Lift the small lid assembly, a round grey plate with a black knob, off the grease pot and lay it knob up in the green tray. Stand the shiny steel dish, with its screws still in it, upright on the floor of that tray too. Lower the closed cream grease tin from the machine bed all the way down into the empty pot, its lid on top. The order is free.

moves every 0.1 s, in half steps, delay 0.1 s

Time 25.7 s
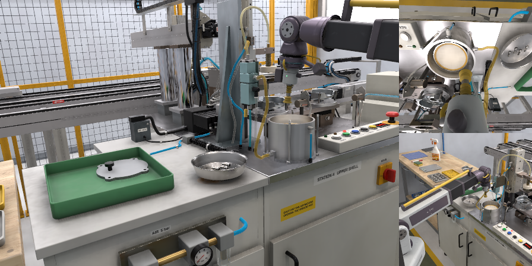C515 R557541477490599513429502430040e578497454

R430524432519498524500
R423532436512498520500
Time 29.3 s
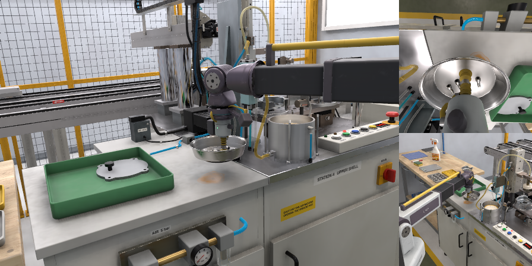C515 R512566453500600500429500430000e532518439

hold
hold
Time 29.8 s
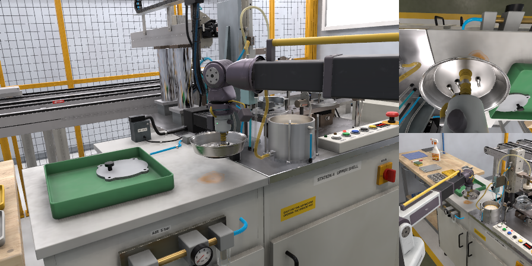C515 R511565453500600500429500430000e531517438

R437494480
R421492476
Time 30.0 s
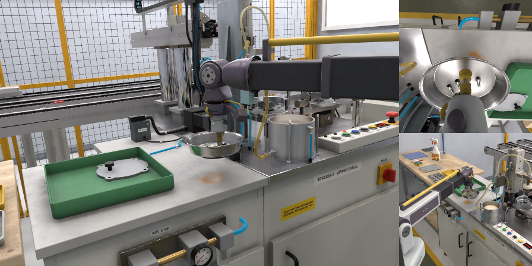C515 R508565452500600500429500430000e528517438

R403490470
R394492468501500502500
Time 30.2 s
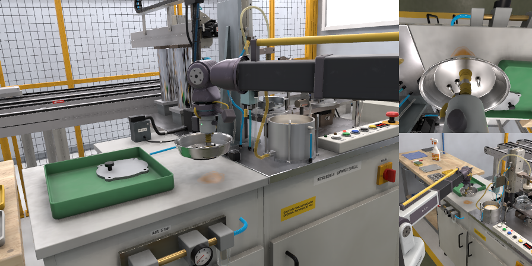C515 R500564449501600500429500430000e520516436

R392492469
R393492471
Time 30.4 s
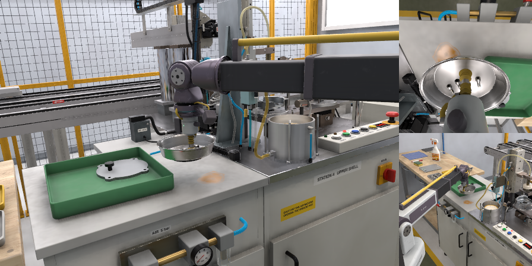C515 R486564445500600500429500430000e505516432

R390492469
R391494471
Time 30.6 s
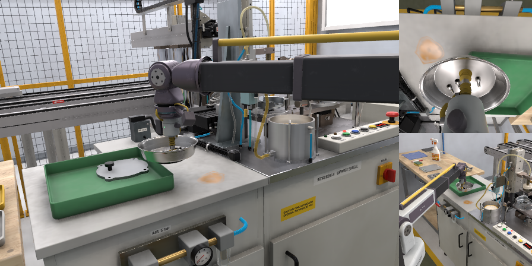C515 R477563442500600500429500430000e499515431

R393492471
R390492469
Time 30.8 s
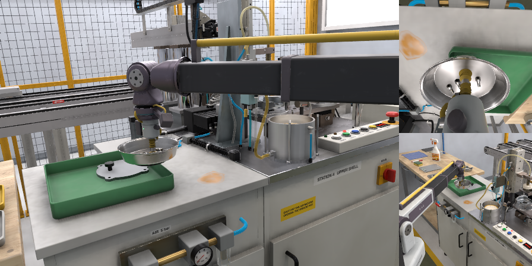C515 R463562438500600500429500430000e482515427

R395496472
R400502473
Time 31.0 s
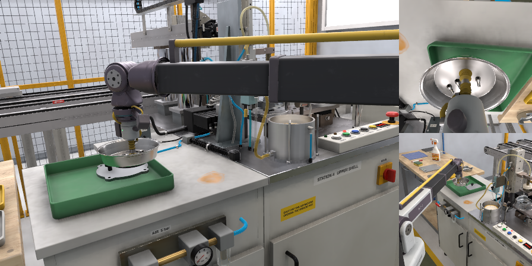C515 R454562436500600500429500430000e477514426

R415508477
R431510481
